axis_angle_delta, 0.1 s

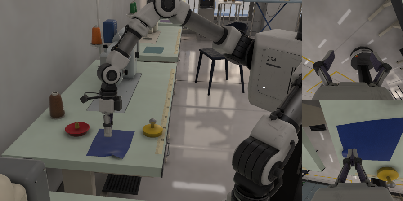R 631 -370 67, 13 12 -98, -73 -66 -18, 0. L 680 248 97, 0 0 -100, 0 -100 0, 96. Camera 1109 481 635, -57 -71 -41, -79 62 1

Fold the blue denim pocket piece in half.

right position: 0.1 0.2 -0.1; rotation: -0.37 0.93 0.01 1.1; gripper: 1.4
left position: 0.0 0.0 0.0; rotation: 0.86 0.49 -0.17 0.1
